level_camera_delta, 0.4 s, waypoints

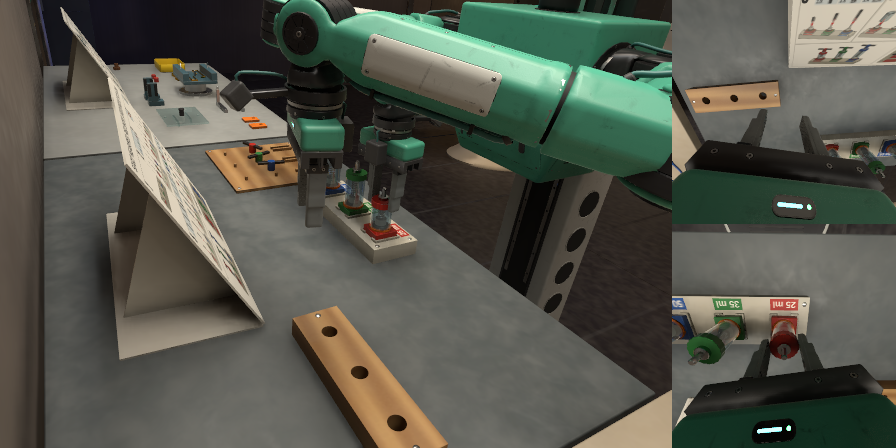R 112 359 765, 0 100 0, 63 -1 -78, 41. L -14 268 537, 0 100 0, -22 0 97, 49. Base. Camera 453, 3 48 88, 100 -7 0

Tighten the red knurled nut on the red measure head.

R499500500500508500490 L500500500500500500500 B500500500
